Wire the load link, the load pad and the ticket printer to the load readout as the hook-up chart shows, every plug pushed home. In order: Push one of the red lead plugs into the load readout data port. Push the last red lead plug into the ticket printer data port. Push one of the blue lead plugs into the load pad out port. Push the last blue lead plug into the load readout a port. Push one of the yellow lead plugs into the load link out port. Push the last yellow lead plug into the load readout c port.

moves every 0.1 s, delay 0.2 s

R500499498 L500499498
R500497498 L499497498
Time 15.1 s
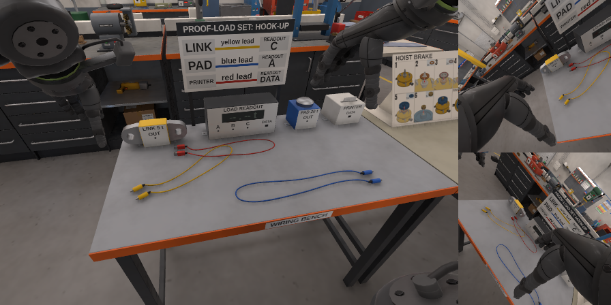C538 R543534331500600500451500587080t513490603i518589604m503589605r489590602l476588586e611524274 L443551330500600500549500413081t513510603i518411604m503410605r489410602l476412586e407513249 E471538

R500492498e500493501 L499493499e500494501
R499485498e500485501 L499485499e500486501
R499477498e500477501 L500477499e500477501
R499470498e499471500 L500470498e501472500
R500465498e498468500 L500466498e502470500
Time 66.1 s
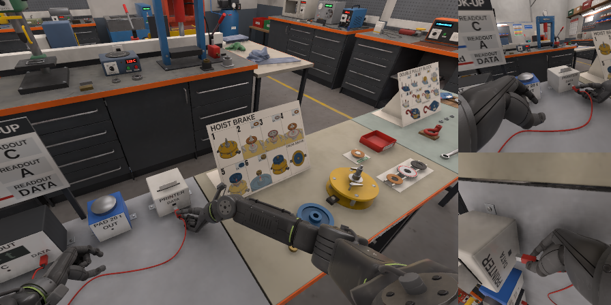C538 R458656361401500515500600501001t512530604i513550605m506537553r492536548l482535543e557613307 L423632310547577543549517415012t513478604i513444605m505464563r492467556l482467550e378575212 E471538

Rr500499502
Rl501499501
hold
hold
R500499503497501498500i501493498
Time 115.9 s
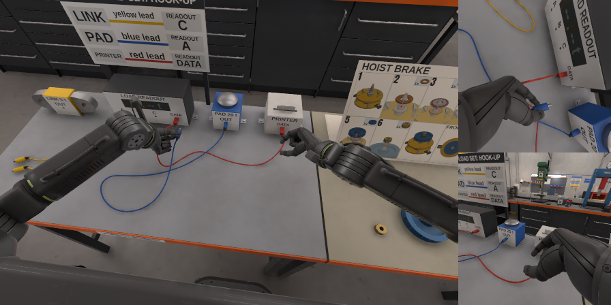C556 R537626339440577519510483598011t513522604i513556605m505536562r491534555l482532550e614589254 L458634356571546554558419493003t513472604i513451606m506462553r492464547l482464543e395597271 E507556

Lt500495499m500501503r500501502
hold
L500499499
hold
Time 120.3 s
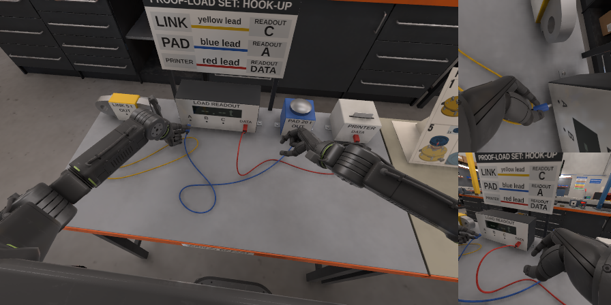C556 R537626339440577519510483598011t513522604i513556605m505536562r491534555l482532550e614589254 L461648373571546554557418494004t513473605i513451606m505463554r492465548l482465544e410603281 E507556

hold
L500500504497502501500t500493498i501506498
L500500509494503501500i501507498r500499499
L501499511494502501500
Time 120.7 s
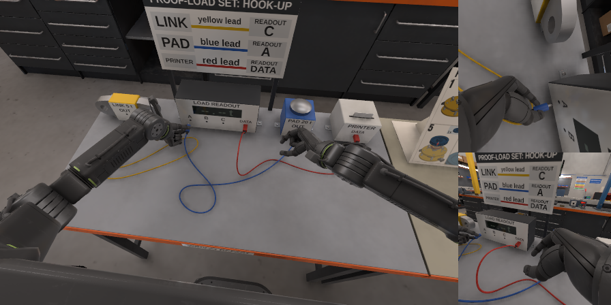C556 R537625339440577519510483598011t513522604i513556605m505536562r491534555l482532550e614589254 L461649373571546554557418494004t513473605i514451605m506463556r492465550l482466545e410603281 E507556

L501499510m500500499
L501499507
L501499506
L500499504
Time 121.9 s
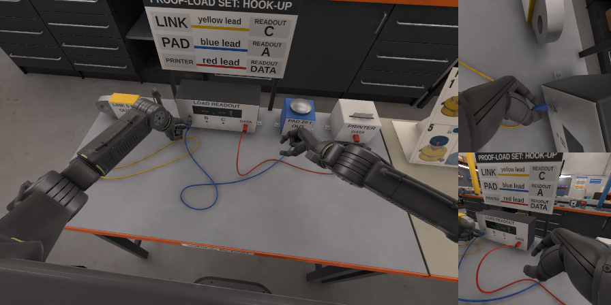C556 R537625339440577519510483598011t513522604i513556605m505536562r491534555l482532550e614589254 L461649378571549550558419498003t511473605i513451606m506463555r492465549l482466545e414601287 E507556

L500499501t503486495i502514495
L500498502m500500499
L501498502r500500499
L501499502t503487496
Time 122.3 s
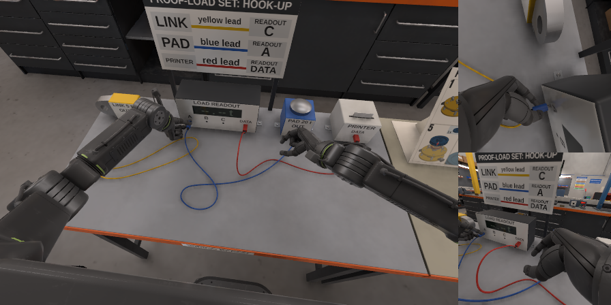C556 R537625339440577519510483598011t513522604i513556605m505536562r491534555l482532550e614589254 L461649379571549550558419498003t512472604i513451605m506462554r492464548l482465543e414601287 E507556

L500499502
hold
hold
hold
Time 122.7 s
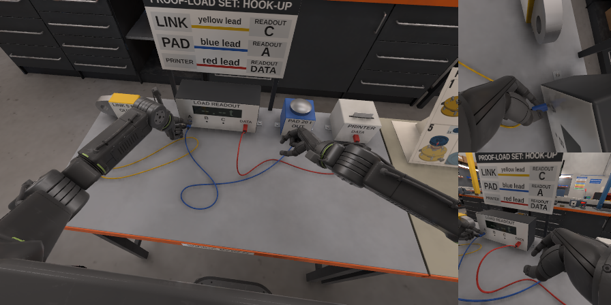C556 R537625339440577519510483598011t513522604i513556605m505536562r491534555l482532550e614589254 L461649379571550550558419498003t511472604i513451606m506462553r492464547l482465543e415601288 E507556

L500499500t503491497i502511496
L500499498t501497499i501504499
L501499498t500501500i500499500
L501500498t500501500
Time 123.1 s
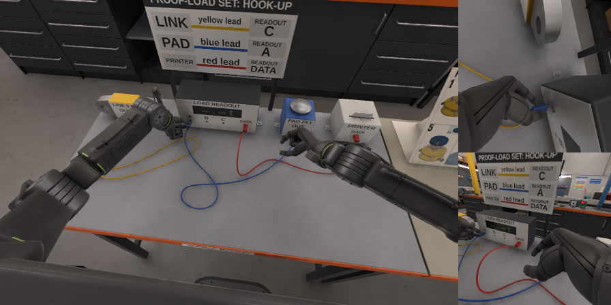C556 R537625339440577519510483598011t513522604i513556605m505536562r491534555l482532550e614589254 L461649379571549550558419498003t511472604i513451606m506462553r492464547l482465543e415601288 E507556

L502500498t500502500i500498500
L502500498t500502500i500498500
Lt500504500i499496500
Lt500502500
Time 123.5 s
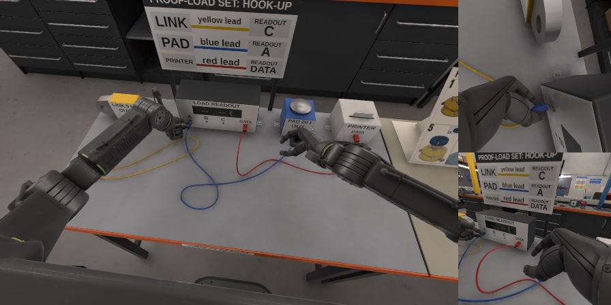C556 R537626339440577519510483598011t513522604i513556605m505536562r491534555l482532550e614589254 L462649379571549550558419498007t511474604i513448606m506462553r492464547l482465543e414601287 E507556

Lm500500502r500500501l500500501
Lt501500500m500500503r500503503l500501503
Lm500500504r500502505l500501502
Lm500502505r500501503l500502504
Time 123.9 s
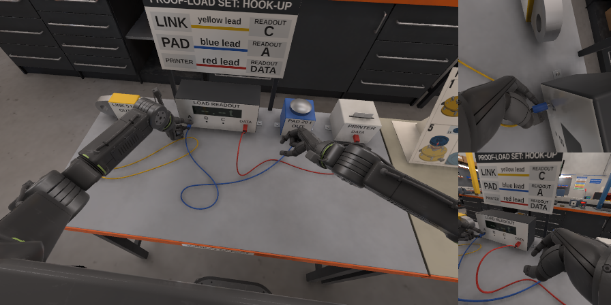C556 R537626339440577519510483598011t513522604i513556605m505536562r491534555l482532550e614589254 L462649379571549550558419498011t511477604i512445606m506462554r492464548l482465544e415601287 E507556

Lr500500502l500500503
Lm499501503r500500502
Ll500500501
L501500499m500500502r500500502l500500501e499497503
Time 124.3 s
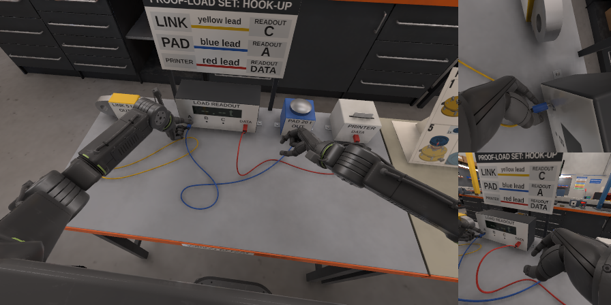C556 R537625339440577519510483598011t513522604i513556605m505536562r491534555l482532550e614589254 L462649379571549550558419498010t512477604i512445606m506464559r492466551l482467547e415601287 E507556

Lm500500502r500500502e500497503
L501500498r500500502l501501502
Lm500499501
Lm500499501
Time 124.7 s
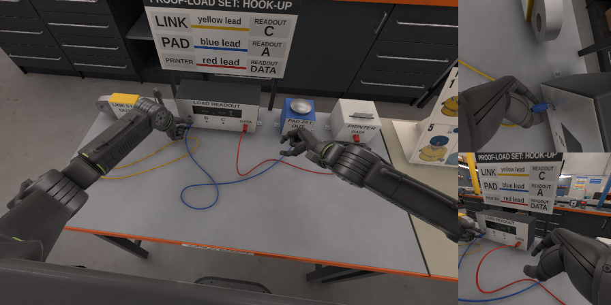C556 R537625339440577519510483598011t513522604i513556605m505536562r491534555l482532550e614589254 L462649379571549550558419498010t512477604i512445606m505464561r492466554l482466549e414601288 E507556

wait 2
Lt501496500i501507499
hold
Lt501496500i501506500
Lt500496500i500499500
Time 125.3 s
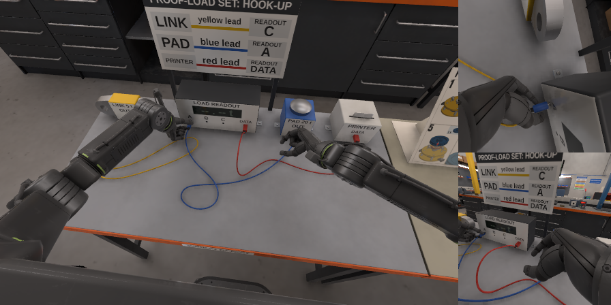C556 R537626339440577519510483598011t513522604i513556605m505536562r491534555l482532550e614589254 L462649378571549550558419498009t512476604i513446606m505463562r492466555l482467550e414601288 E507556

Lt500494498i501507497l500500499
Lt501487495i502515494m500500497r500500498l500500498
Lt502482493i504521491
Lt502482493r500500497l501500498
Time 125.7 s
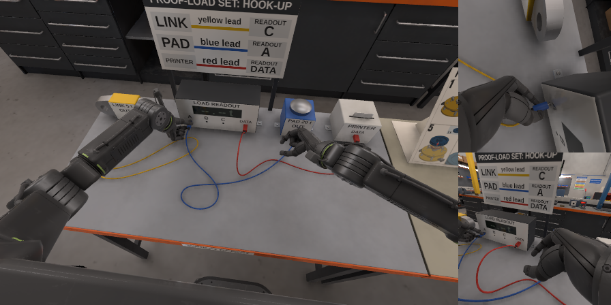C556 R537626339440577519510483598011t513522604i513556605m505536562r491534555l482532550e614589254 L462649378571549550558419498004t513473604i513449605m505463562r492466555l482467550e414601288 E507556

L500499499t502482493m500500497l501500498
L500499500t502481493r500500498
L500498501m500500497r500500498l500500498
L500497502
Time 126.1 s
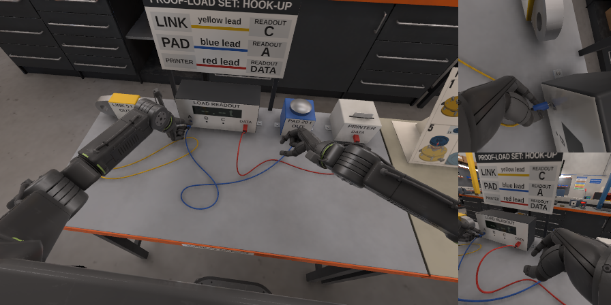C556 R537626339440577519510483598011t513522604i513556605m505536562r491534555l482532550e614589254 L462649378571549550558419498003t513472604i513451605m505463559r492466552l483467548e414601288 E507556

L500497503m500500497r500500498l500500498
L501498504
L502498506t503482493m500500498r500500498l500499498
L502498506
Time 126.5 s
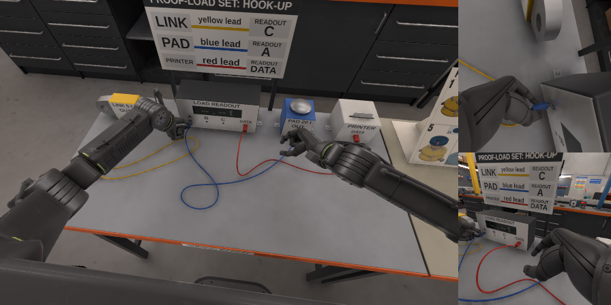C556 R537626339440577519510483598011t513522604i513556605m505536562r491534555l482532550e614589254 L462649379571550550558419498002t512472604i513451605m506463556r492466550l482467545e414601288 E507556

L502498507m500499498r499499499
L502498507
L502498507
Lt506483494r500499499l500499499
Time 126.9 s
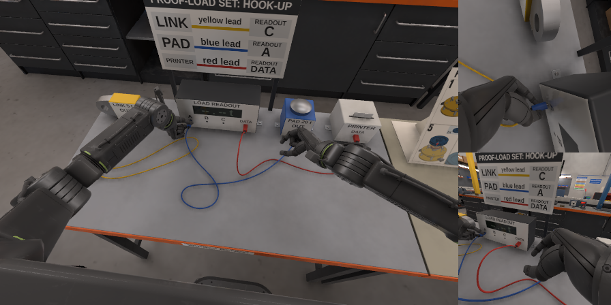C556 R537625339440577519510483598011t513522604i513556605m505536562r491534555l482532550e614589255 L463649380571550549558419498002t511471603i513450605m506463554r492466548l482466544e416600290 E507556

L501498504
hold
hold
hold
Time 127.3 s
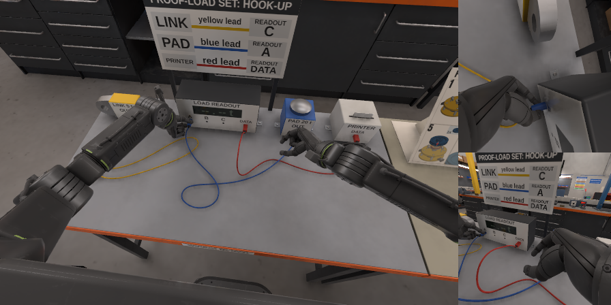C556 R537626339440577519510483598011t513522604i513556605m505536562r491534555l482532550e614589255 L463649381571550549558419498002t511471603i513450605m506462552r492465548l482465543e416600290 E507556

L501499501t506486495i503517493r500499499
L500500499t506487496i503515494
L500500497t506488496i503514495
L500500496t505489496i502513495
hold
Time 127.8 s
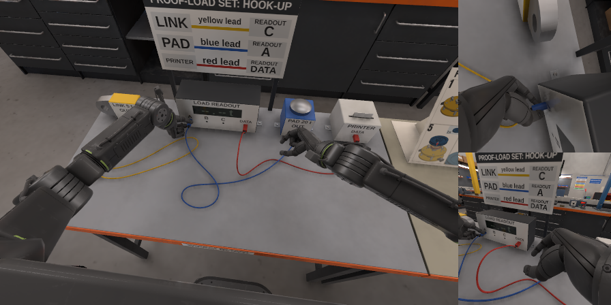C556 R537626339440577519510483598011t513522604i513556605m505536562r491534555l482532550e614589255 L462649381571550550558419498003t512471604i514450605m506462552r492464547l482465543e416600290 E507556

L499500497t503490497i501512496
hold
Li502511496
hold
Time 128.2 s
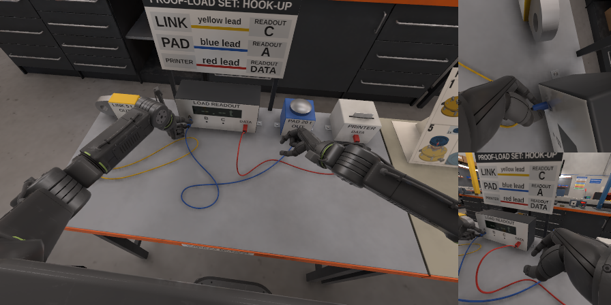C556 R537626339440577519510483598011t513522604i513556605m505536562r491534555l482532550e614589254 L462649380571549550558419498004t513472604i513451605m506462552r492464547l482465543e415601288 E507556

hold
R499498497499497500500 L500500499t501494498i500505498
R499497495498494500500 Lt499500500i499500500
R500496493497490499500 L499499499t500501500i500499500
R500496491496486499500 Lt500501500i500498500
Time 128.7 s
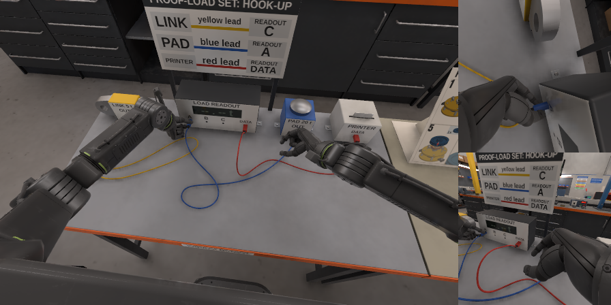C556 R537625338439577518509484598011t513522604i513556605m505536562r491534555l482532550e614588254 L462649380571549550558419498004t514473604i513451605m506462552r492464547l482465543e415601288 E507556

R500497490494482499500 L498498499t500502500i500498500
R500499490493480499500 L496497497t500502500i500497500
R500501489493479499500 L493494494t500503500i500497500
R501503490493479499500 L489492491500501500500t500501500i500496500m500501504r500500502l500500502
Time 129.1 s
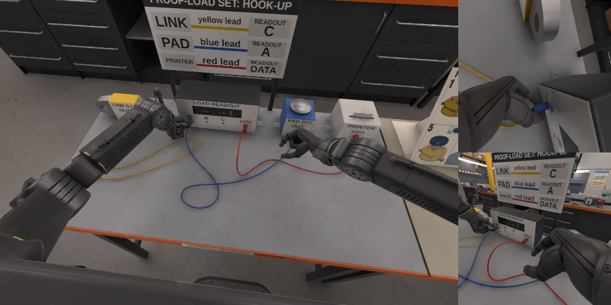C556 R537625335438579504493489599011t513522604i513556605m505536562r491534555l482532550e617582257 L462649380571549550558419498008t513476604i513449605m506462552r492464547l482465543e415601288 E507556

R501505491494481499500 L486489489501503501500m500501505r500501503l500501502
R500506492495483499500 L485487488502505502500i499498500m500500505r500502506l500502505
R499507494496487499500 L486484487504510504500m500500505r500501503l500501503
R498507495497490500500 L487483487506514507500t499500500m500500504
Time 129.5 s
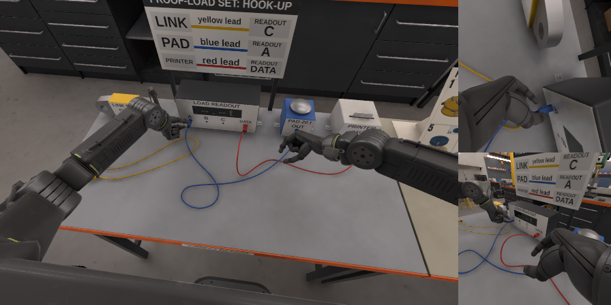C556 R537626332441579485471496596011t513522604i513556605m505536562r491534555l482532550e618573262 L459647377572550549559419496011t513477604i513444605m506463556r492465549l482466544e411600286 E507556

R498505497498494500500 L491481487508518509500m500501503r500500502l500500501
R499503498 L494481486509520510500m499500502
L498481486510521510500l500500501
L500482485510521510500m500500501r500500502l501500501
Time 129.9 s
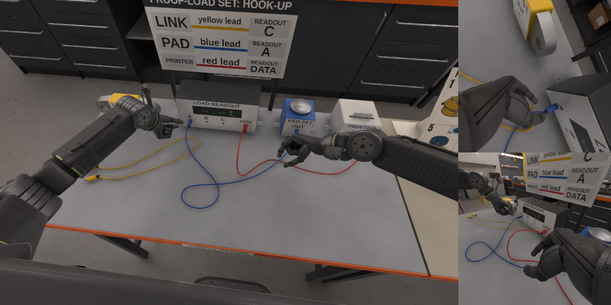C556 R537629330443579476461500592011t513522604i513556605m505536562r491534555l482532550e617574264 L455641373575552541563424482011t512477604i512444605m506464561r492466553l482467547e405597283 E507556

L503483485511521510500l501500501
L506483485511521510500l500500501
L509484485512521510500r500500501l500500501
L511484485512521510500l500500501e488489496
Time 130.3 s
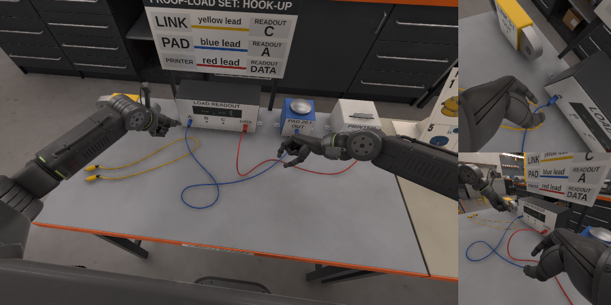C556 R537629330443579476461500592011t513522604i513556605m505536562r491534555l482532550e617574264 L455637369576557531565434462011t512477604i512444605m505464562r492466555l482467549e399594280 E507556

L514485484513521509500
L517485484513521509500
L518487483513520509500
L520488483513520508500
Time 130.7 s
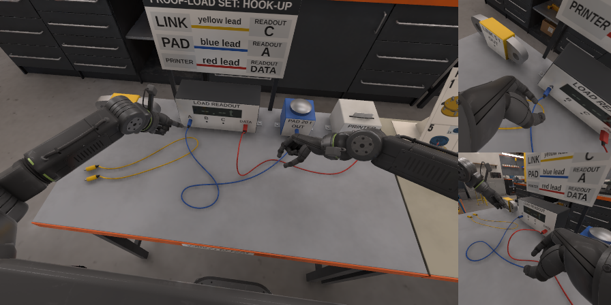C556 R537629330443579476461500592011t513522604i513556605m505536562r491534555l482532550e617574264 L458632364576562521560448439011t512477604i512444605m506464562r492466555l482467550e395591279 E507556

L521489482514520508500
L522490482514520508500
L523491482514520507500
L524492482514520507500
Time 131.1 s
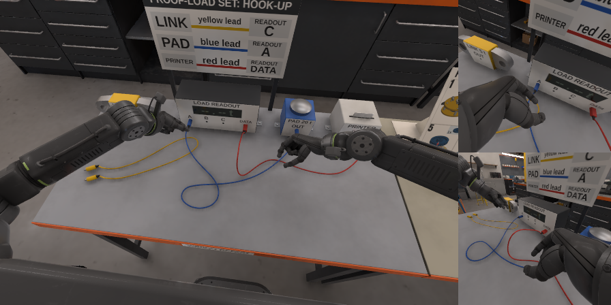C556 R537629331443579476461500592011t513522604i513556605m505536562r491534555l482532550e617574264 L465628358573567513547466418011t512477604i512444605m506464562r492466556l482467550e393589277 E507556

L524493482515520507500
L525494482515520507500
L525495483516520506500
L525496483516520506500
